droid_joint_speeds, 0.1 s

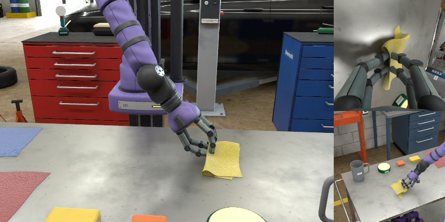R joints 13 46 37 109 35 21 -104, 534 277 884, 8 64 -77, 9 76 64, 0, tips 18 -8 147, 18 9 147, -18 7 147, -18 -9 147. Torso joints 529. Camera 1341 231 1305, -93 -8 -36, -9 100 0

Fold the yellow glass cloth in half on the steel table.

[0.60, 0.10, 0.17, 0.21, -0.08, 0.09, -0.39, 1.00, 0.000, 0.000, 0.000, 0.000, 0.000, 0.000, 0.000, 0.000, 0.000, 0.000, 0.000, 0.000, 0.000]
